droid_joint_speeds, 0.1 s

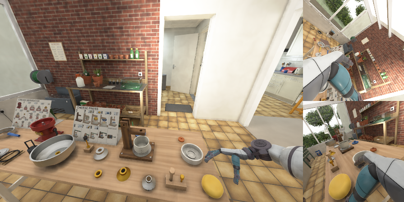R joints 21 81 -20 91 145 -60 -38, 513 -475 75, -36 66 -66, 89 46 -2, 119, tips 22 -18 150, 30 133 152, 6 134 153. L joints 51 71 34 125 68 -81 120, 567 490 727, 80 -59 -12, -56 -80 20, 119, tips 21 13 152, 30 -130 154, 6 -130 154. Torso joints 460. Base. Camera 217 -17 673, 90 -17 -40, -18 -98 0

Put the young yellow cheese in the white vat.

[-0.06, 0.03, 0.01, 0.03, 0.04, 0.04, -0.04, 0.00, 0.000, 0.000, 0.000, 0.000, 0.000, 0.000, 0.000, 0.000, 0.000, 0.00, 0.00, 0.01, 0.00, 0.00, -0.01, 0.00, 0.00, 0.000, 0.000, 0.000, 0.000, 0.000, 0.000, 0.000, 0.000, 0.000, 0.000, 0.000, 0.000, 0.00]
